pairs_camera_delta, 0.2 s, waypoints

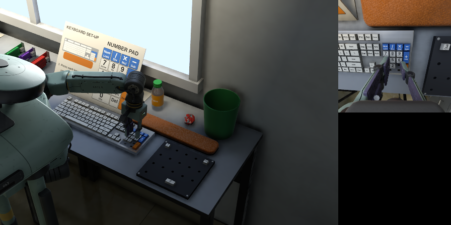R -139 76 1917, -7 73 67, 85 40 -34, 28. Base. Camera 2169, 1 -76 -65

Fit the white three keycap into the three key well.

position x=+47 y=+7 z=-8 rotation rx=-0.9 ry=+1.4 rz=-1.6
